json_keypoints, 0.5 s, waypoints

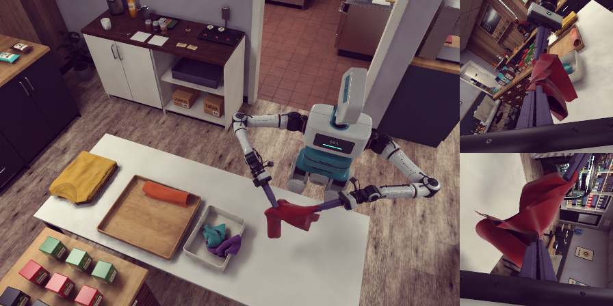R 575 -194 355, 58 68 -44, 29 33 90, 3. L 526 3 370, 48 -83 -27, -75 -23 -62, 2. Base. Camera 1398 -112 1721, -59 -23 -77, -36 93 -1
{"right": {"points": [505.6, -276.4, 408.2, 572.1, -198.0, 345.2, 578.7, -190.4, 365.7]}, "left": {"points": [467.7, 103.5, 401.8, 517.4, 0.9, 362.8, 533.8, 6.0, 376.5]}, "base": [0.0, 0.0, 0.000]}

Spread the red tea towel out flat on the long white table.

{"right": {"points": [499.3, -282.6, 405.4, 561.0, -209.7, 327.4, 577.5, -191.0, 378.8]}, "left": {"points": [459.5, 107.5, 452.5, 523.3, 14.3, 410.5, 536.7, 18.5, 427.3]}, "base": [-0.1, 0.0, 0.000]}
